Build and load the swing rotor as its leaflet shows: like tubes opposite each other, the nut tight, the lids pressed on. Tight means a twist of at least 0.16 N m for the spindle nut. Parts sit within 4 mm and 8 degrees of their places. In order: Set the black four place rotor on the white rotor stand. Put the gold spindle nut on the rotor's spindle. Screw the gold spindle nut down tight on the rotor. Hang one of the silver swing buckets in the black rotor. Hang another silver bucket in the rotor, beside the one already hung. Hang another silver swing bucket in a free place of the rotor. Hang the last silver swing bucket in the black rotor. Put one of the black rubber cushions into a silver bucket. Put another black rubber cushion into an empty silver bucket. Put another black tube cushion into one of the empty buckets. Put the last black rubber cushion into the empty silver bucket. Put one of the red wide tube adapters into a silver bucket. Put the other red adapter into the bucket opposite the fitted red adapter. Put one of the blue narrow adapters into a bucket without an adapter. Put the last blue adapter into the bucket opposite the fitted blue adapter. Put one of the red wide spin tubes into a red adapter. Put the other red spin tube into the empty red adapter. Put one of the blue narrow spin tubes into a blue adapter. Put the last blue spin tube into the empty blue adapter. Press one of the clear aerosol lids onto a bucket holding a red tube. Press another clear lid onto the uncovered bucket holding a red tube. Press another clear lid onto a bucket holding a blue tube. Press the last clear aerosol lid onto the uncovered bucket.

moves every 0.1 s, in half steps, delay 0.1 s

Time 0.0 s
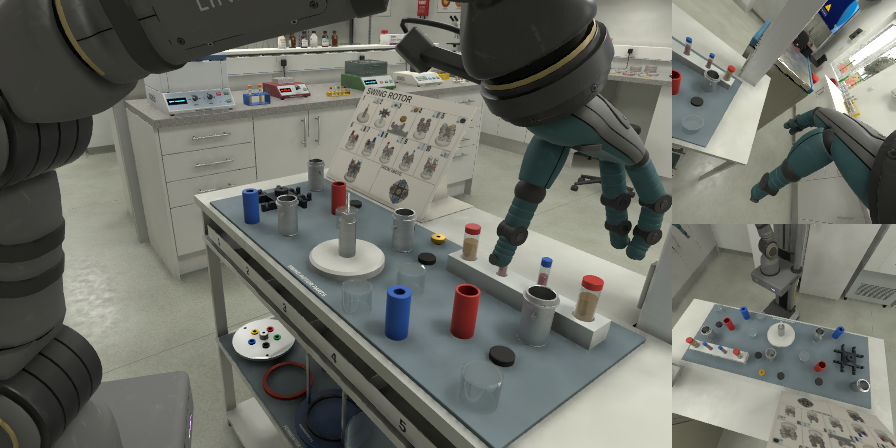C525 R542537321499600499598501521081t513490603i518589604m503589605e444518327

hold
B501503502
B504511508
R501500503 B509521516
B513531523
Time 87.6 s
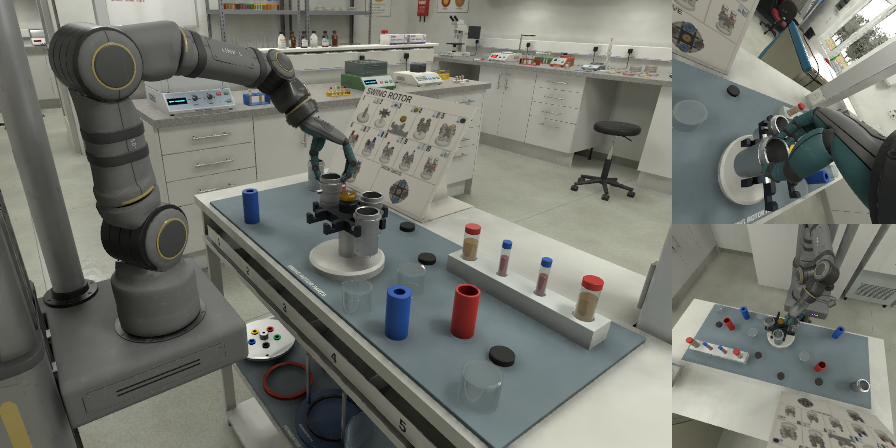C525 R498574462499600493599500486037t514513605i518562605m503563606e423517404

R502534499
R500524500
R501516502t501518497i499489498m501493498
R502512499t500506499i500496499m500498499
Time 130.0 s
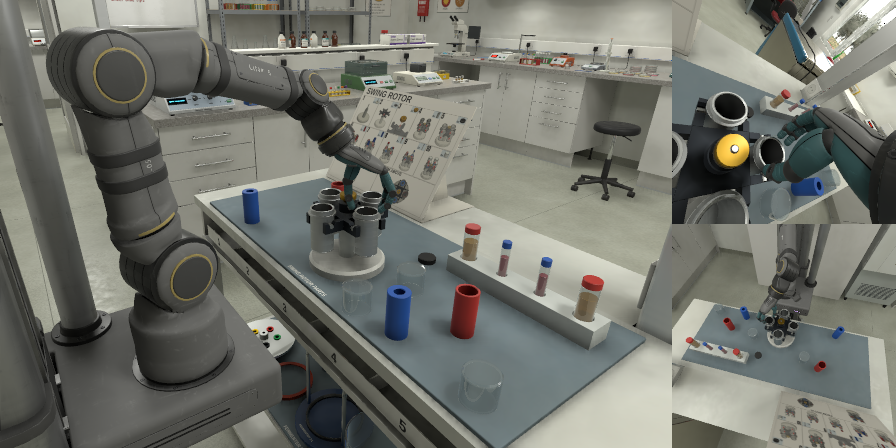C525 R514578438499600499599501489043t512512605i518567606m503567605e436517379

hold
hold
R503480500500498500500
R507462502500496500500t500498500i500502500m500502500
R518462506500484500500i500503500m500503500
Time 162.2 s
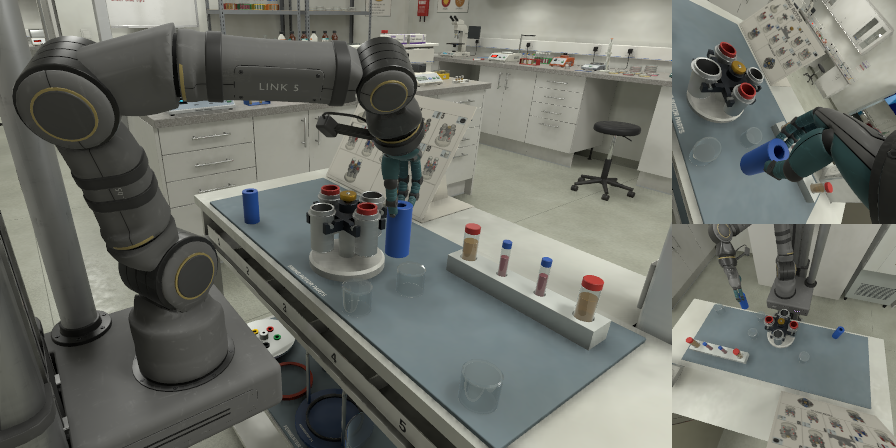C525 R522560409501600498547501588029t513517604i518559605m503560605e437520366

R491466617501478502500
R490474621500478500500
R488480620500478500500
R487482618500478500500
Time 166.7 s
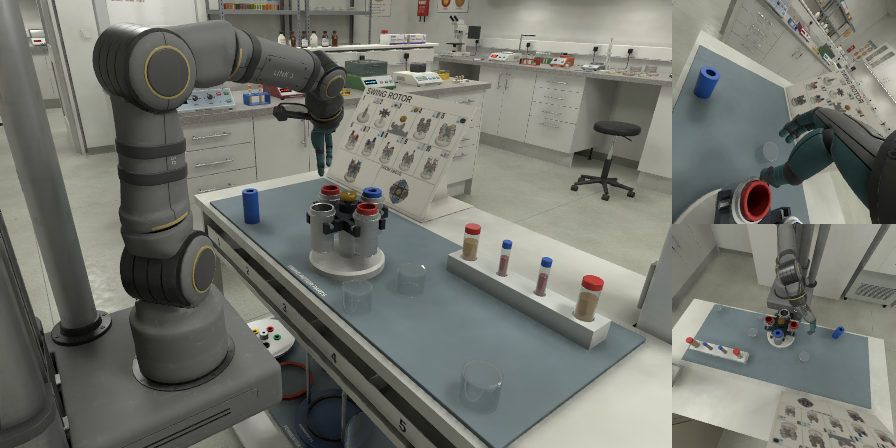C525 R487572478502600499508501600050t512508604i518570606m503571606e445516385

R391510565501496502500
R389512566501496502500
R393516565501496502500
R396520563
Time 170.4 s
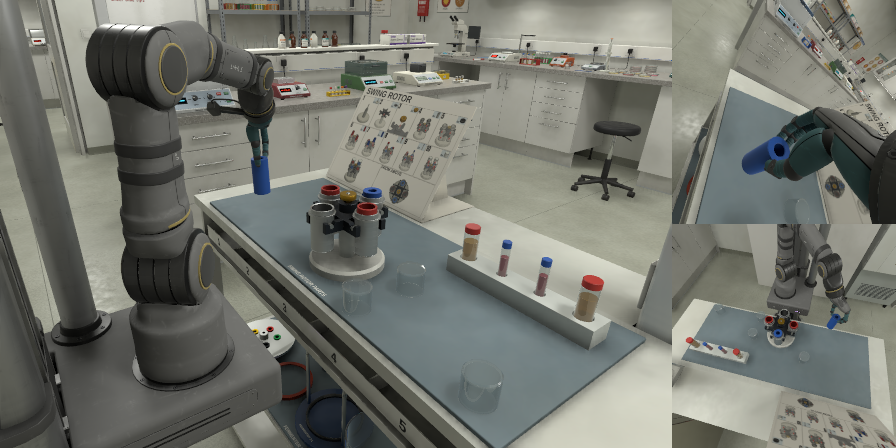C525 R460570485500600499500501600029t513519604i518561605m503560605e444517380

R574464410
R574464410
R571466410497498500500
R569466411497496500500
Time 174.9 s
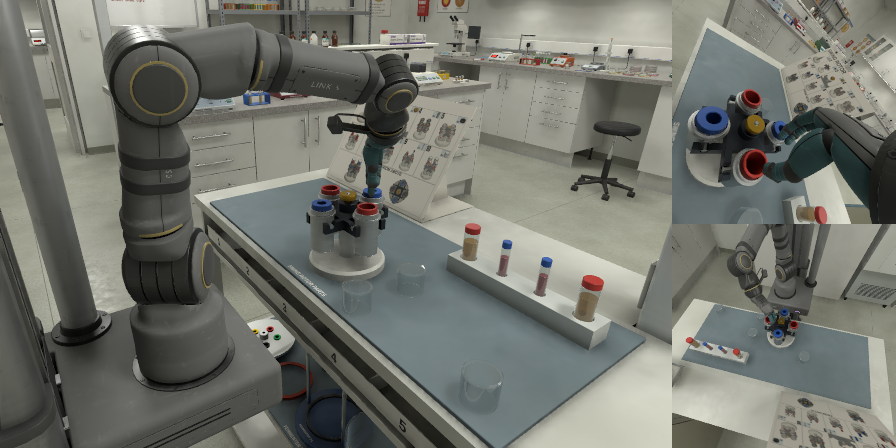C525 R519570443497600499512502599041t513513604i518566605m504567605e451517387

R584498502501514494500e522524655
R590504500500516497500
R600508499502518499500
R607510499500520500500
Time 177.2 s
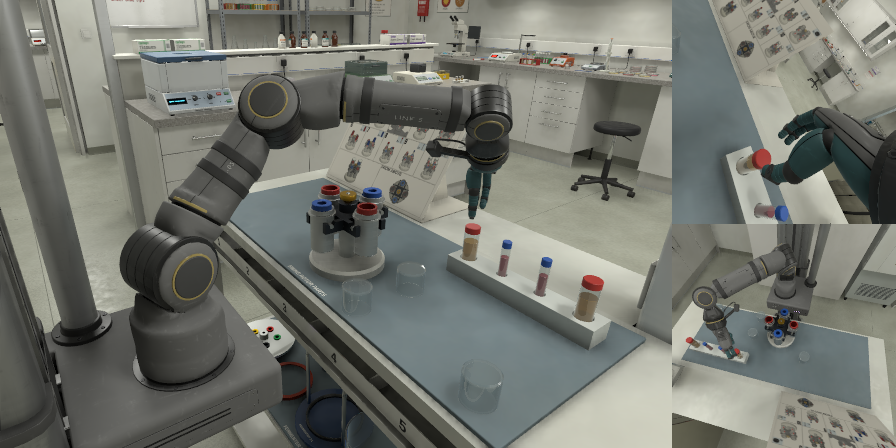C525 R563582443500600499544501590042t513512604i518567605m504567605e476536420

R502540499
R500530497
R500520500t500503500i500497500m500497500
R500512500t500509500i500492500m500492500
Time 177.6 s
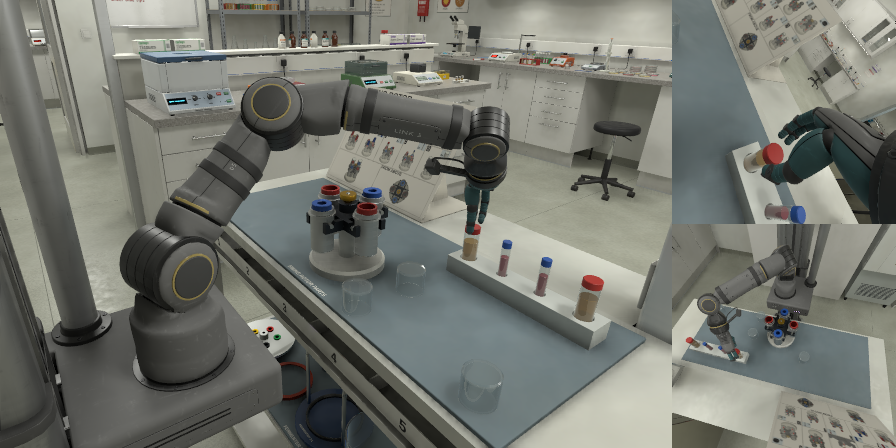C525 R563589443499600499545501589042t513512604i518567605m504567605e477537420

R500506500t500512500i500488500m500488500
Rt500511500i500488500m500488500
Rt500501500i500499500m500499500
Rt500505498i500498499m500500499
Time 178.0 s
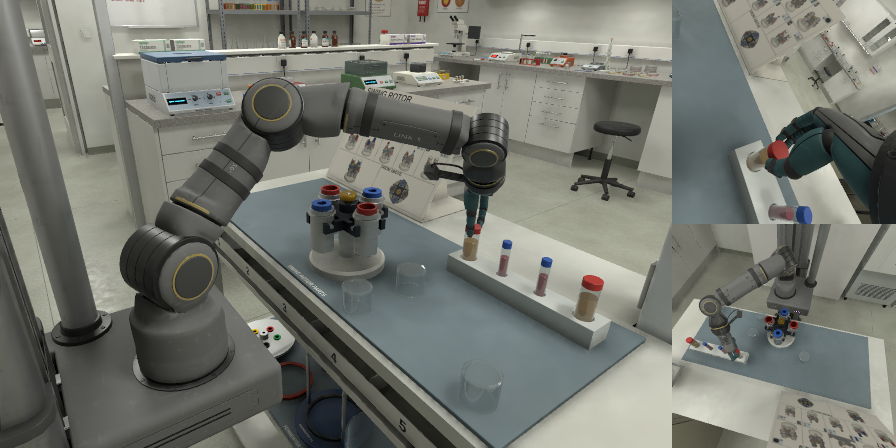C525 R563590443499600499545501589023t513520605i518556606m503556606e477537421

Rt501511497i500496498m500499499
Rt501513497i500493498m500497499
R502496499t501512497i499492498m500495498
R502476499i499491498m500494498
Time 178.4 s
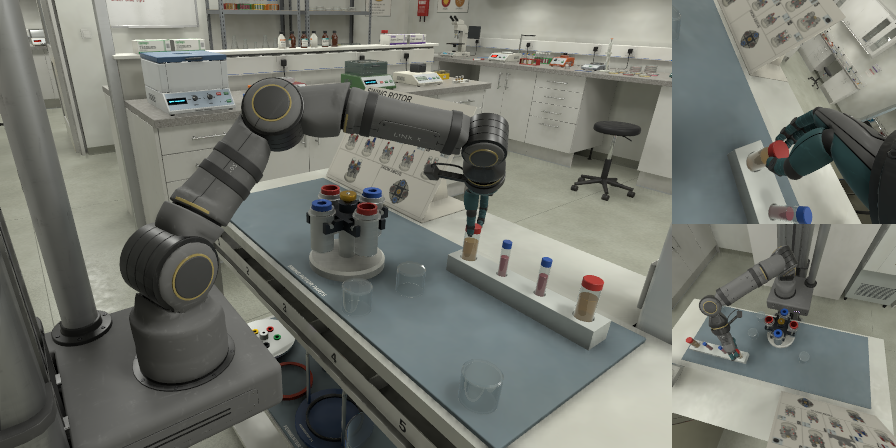C525 R563590443499600499545501589022t513523604i518557605m503557605e477537421

R499452498
R496426498e492490493
R489408499t501512497
R472398497
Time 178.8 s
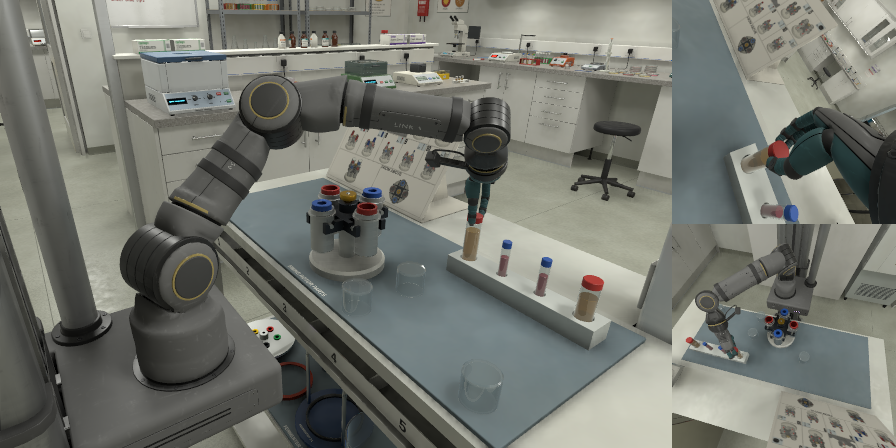C525 R562580443500600499545501589021t513522604i517556605m503556605e476535419

R451396496
R424406495499500498500
R407420493e411446472
R401440492e406450463
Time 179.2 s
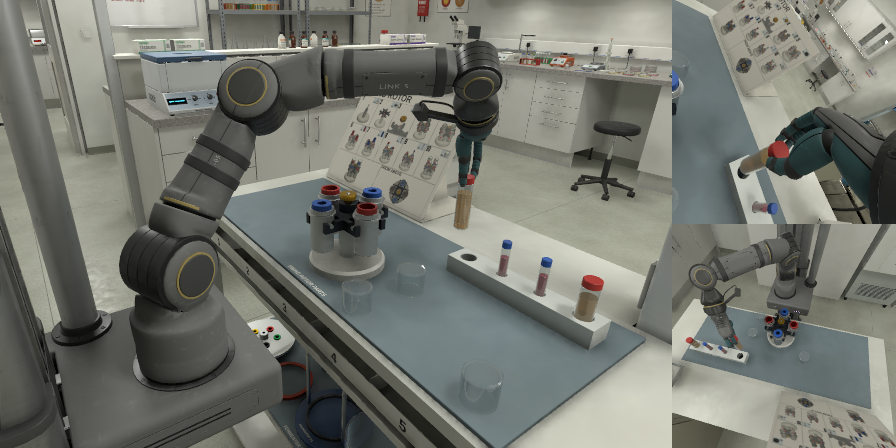C525 R552562443501600499545501589021t513522604i517556605m503556605e463526415

R404454492
R411466492e418464443
R418476494e426482472
R424480495e428498509
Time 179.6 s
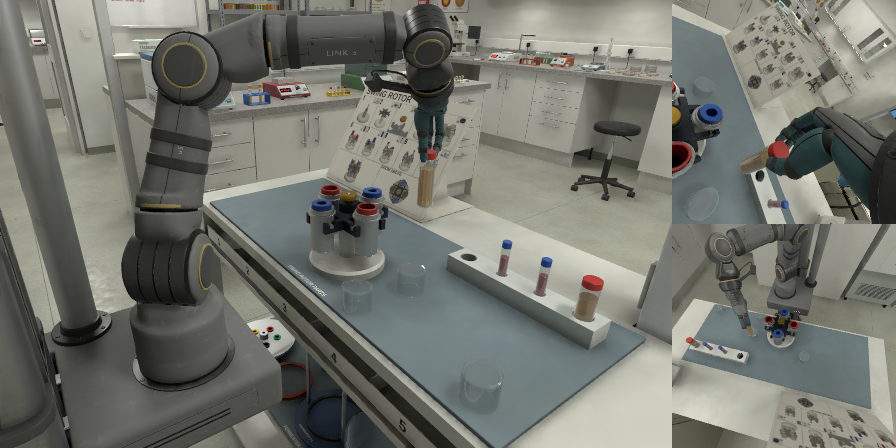C525 R534553441501600499545501589021t513522604i517556605m503556605e447519406

R422480496
R418480494498498501500
R424490495
R441504496
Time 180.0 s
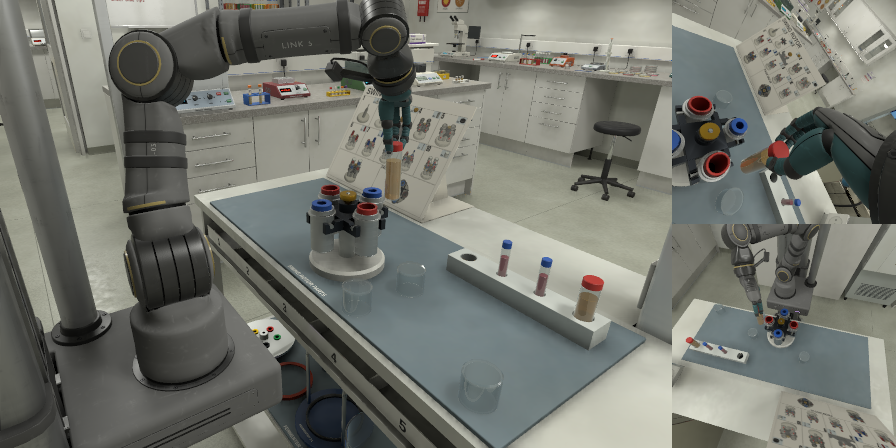C525 R520550440501600498545501590021t513522604i517556605m503556605e433522412

R465514498
R483512498
hold
hold
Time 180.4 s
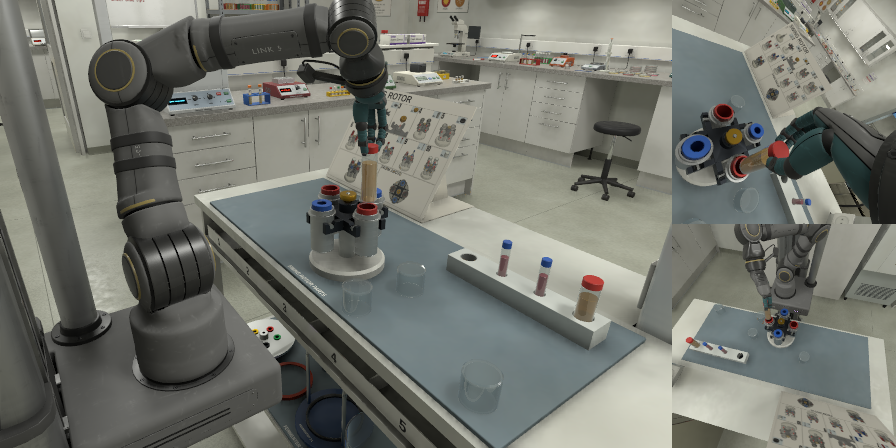C525 R513552440501600498544501590021t513522604i517556605m503556605e428524415

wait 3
R504500499
hold
R504500499t500512497m501496499
hold
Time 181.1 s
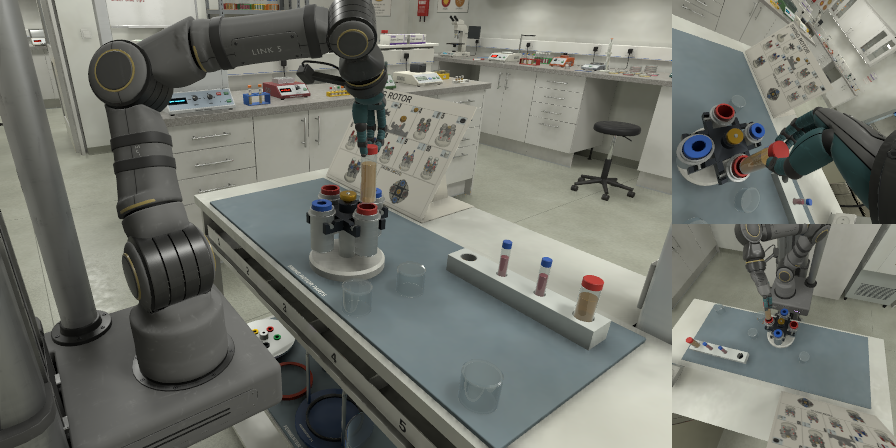C525 R513552440500600498544502590021t513522604i517556605m503556605e429524415

hold
R503506500503500500500
R503512500505500503500
R502524499
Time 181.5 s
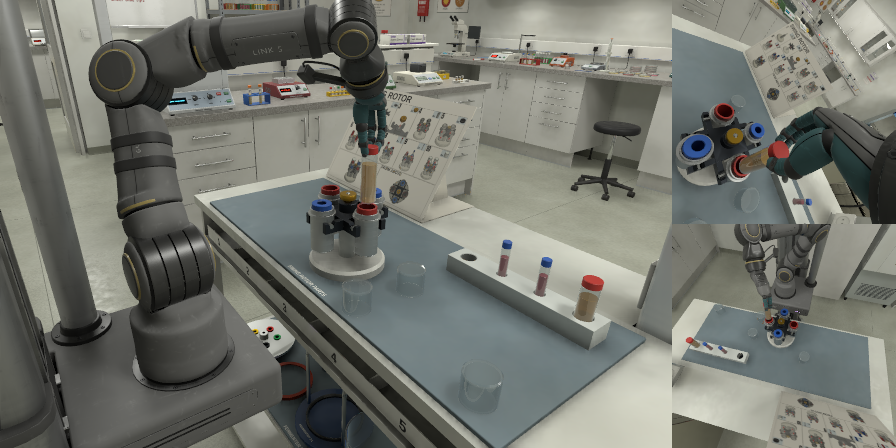C525 R513553440500600499544501590021t512522604i518556605m504557605e429524414

R502532499
R500542500
R501550502
R501558502
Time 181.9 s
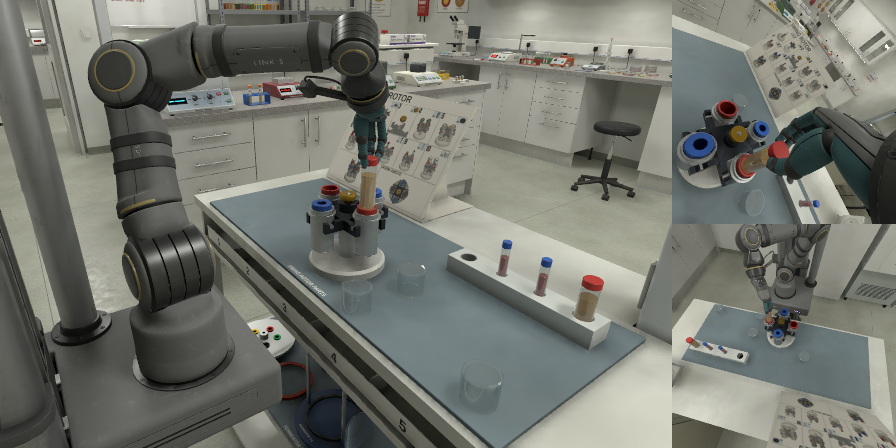C525 R513559440499600500544500590021t512522604i518556605m504557605e428524415

R502562499
R502556499
R502546499t501509498i500494499m500496499
R502532499t500503500i500498500m500499500
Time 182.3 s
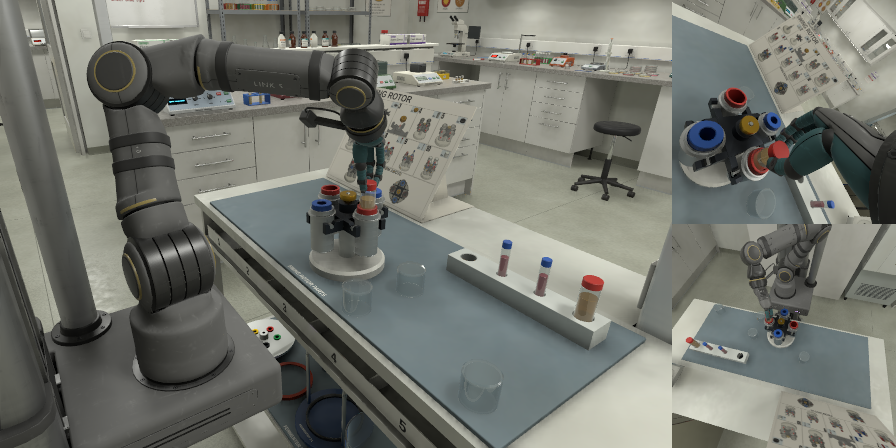C525 R513570440499600500544500590021t512522604i518556605m504557605e427524415

R502520499t500499500i500501500m500501500
Rt500499500i500501500m500501500
R502502499t500499500i500502500m500502500
Rt500498500i500503500m500503500
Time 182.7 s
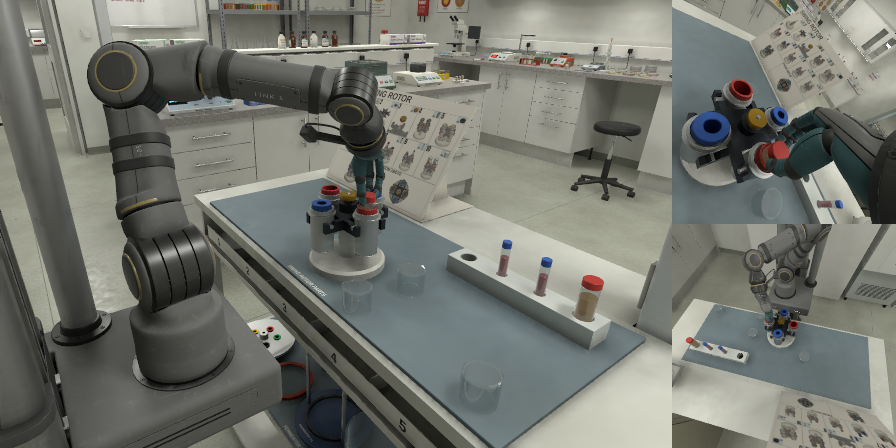C525 R513574440499600500544500590025t512520604i518557605m504558605e427524415

Rt500494500i500506500m500506500
Rt500492500i500508500m500507500
Rm500506500
Rt501496500
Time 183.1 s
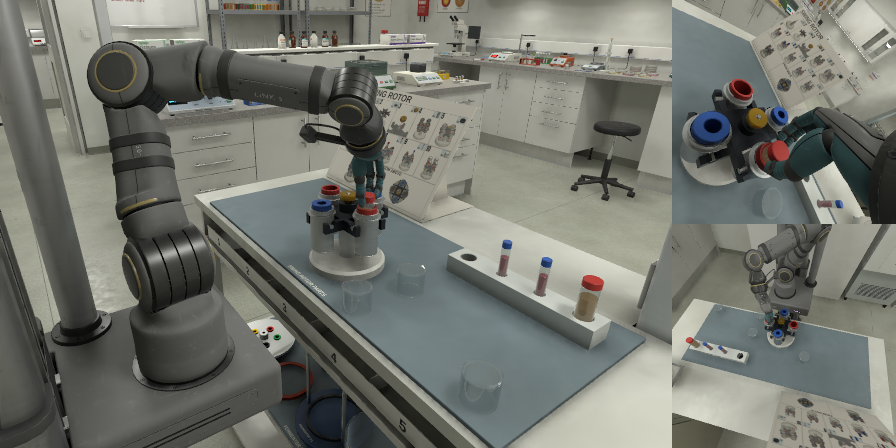C525 R513574440499600500544500590037t512515604i518564606m504564605e427524416

hold
R502484499i500501500
R505460496
R529452485500510500500
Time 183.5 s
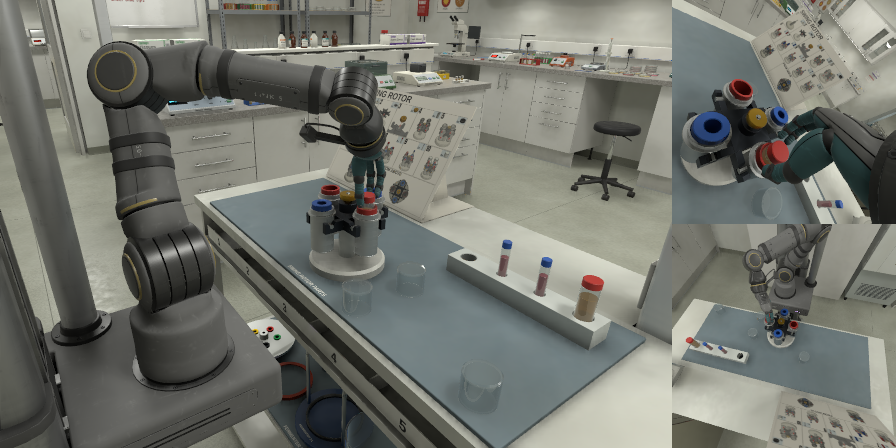C525 R513572440499600500544500590042t513512604i518566606m504567605e427524416

R560462470500522500500
R590480456500532500500
R608496446499536498500e572476465
R615508441499538498500
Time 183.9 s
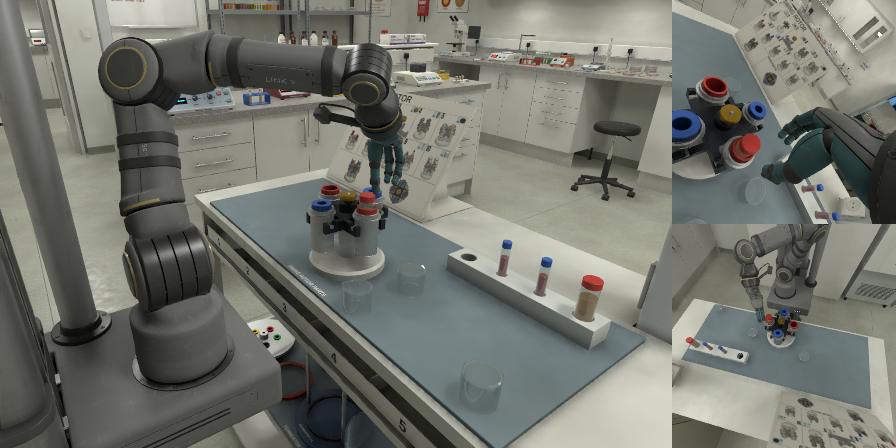C525 R525566434499600500556501583042t513512604i518566606m504567605e437521412

R616514440499538498500
R615512441500538497500e578492460
R609510444500536497500e577510497
R610510445500536497500e583528533
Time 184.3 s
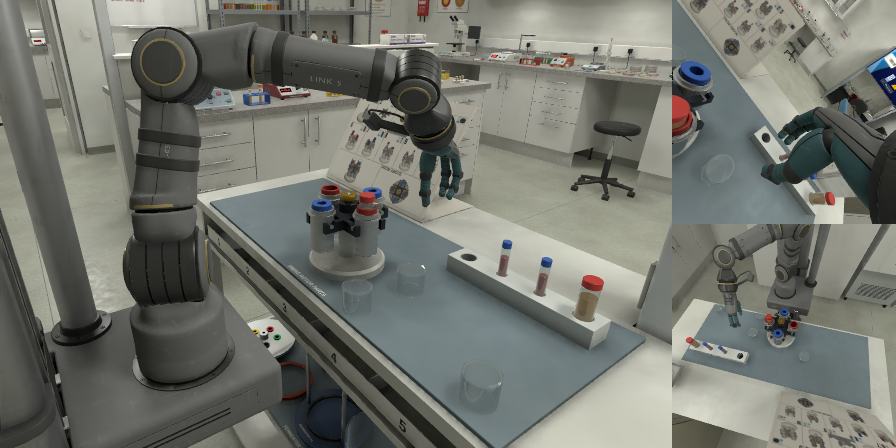C525 R546568423499600500575501567042t513512604i518566606m504567605e453520406

R613516445499536498500e593542546
R616520443499538498500e600550538
R616522443499538498500e601556524
R615522441499538498500e600562509
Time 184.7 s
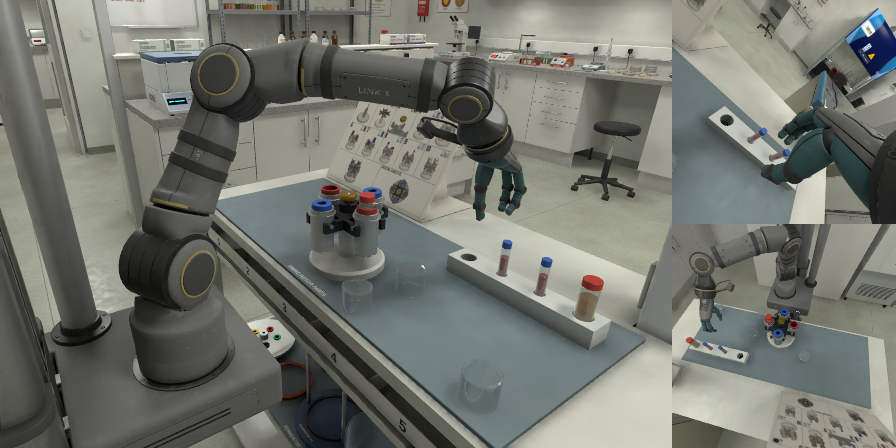C525 R567570412499600499588501547042t513512604i518567606m504567605e471528413

R613522443499538498500e599568495
R605524446500538497500e591568483
R594526450500538497500
R574530461499536498500
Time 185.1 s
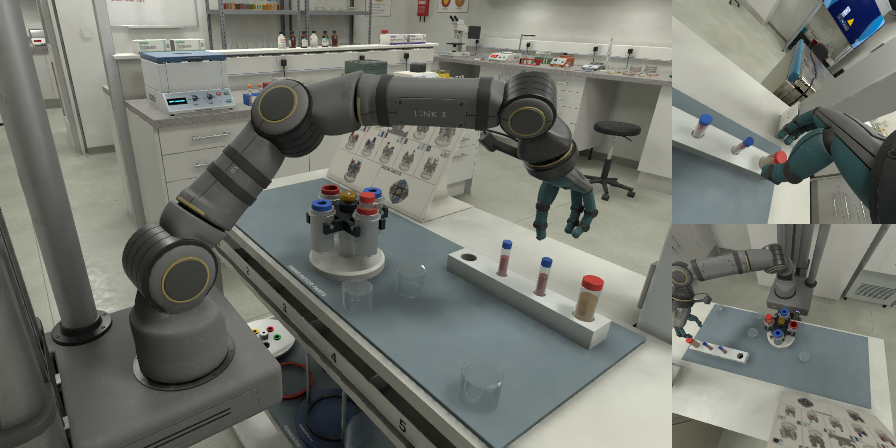C525 R587574401499600499597502525042t513512604i518567606m504567605e489541410

R553536473499530498500
R534530485499522498500
R516518495
R506506498502504499500
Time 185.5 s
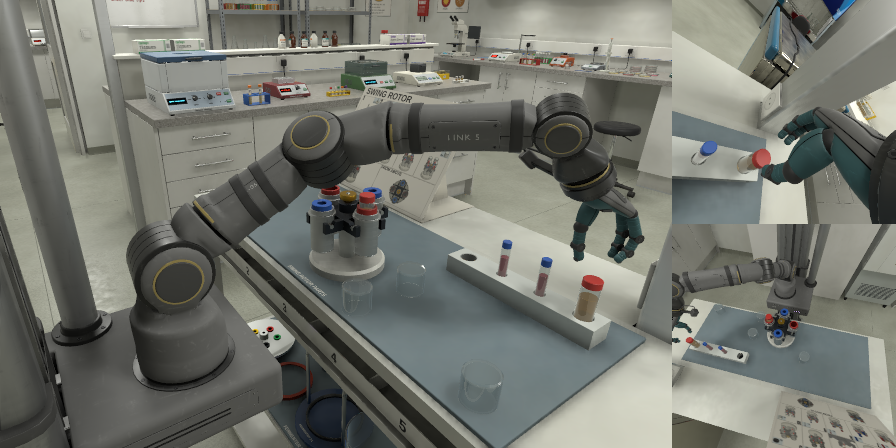C525 R597580396499600498600501507042t513512604i518567606m504567605e494547408

hold
hold
hold
hold
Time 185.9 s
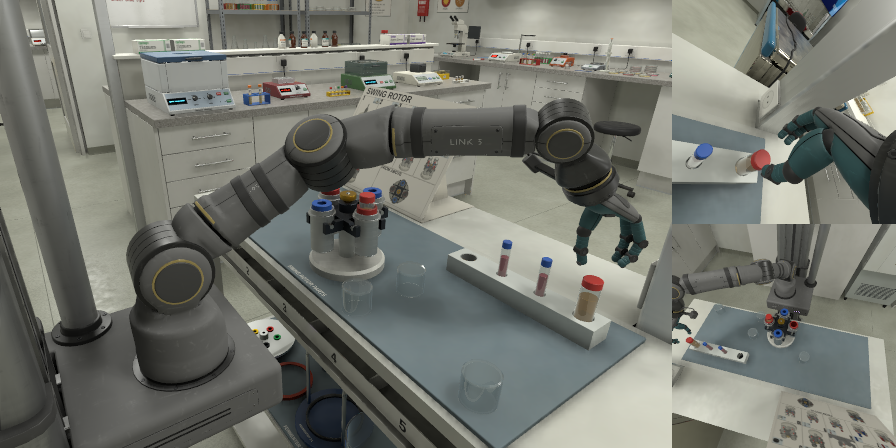C525 R597580396499600499600501506042t513512604i518567606m504567605e494547408

R500498500
R498498501
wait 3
R497516497
R497534497
